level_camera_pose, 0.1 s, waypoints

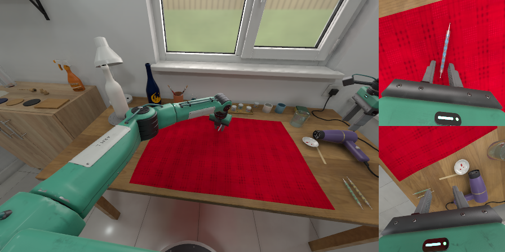R 610 329 391, 0 100 0, 40 0 92, 50. L 177 539 594, 12 97 22, 86 1 -50, 30. Camera 1307, 0 66 75, 100 0 0
R653582348500600500540500592050 L544635399512597522586501450030

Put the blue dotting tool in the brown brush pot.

R653582348500600500541500591051 L544635399512597522586501450025
